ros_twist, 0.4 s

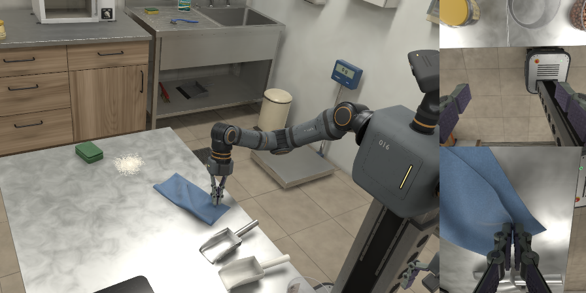R 490 -324 31, 14 28 -95, -96 27 -6, 2. L 402 337 238, 0 0 -100, 0 -100 0, 106. Camera 1118 483 900, -50 -67 -54, -84 52 14

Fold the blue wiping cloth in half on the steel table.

right_twist: {linear: {x: -0.003, y: 0.011, z: 0.077}, angular: {x: -0.30, y: -0.47, z: -0.14}}
right_gripper: {position: 0.000}
left_twist: {linear: {x: -0.001, y: 0.000, z: 0.000}, angular: {x: 0.00, y: 0.00, z: 0.00}}
left_gripper: {position: 0.106}
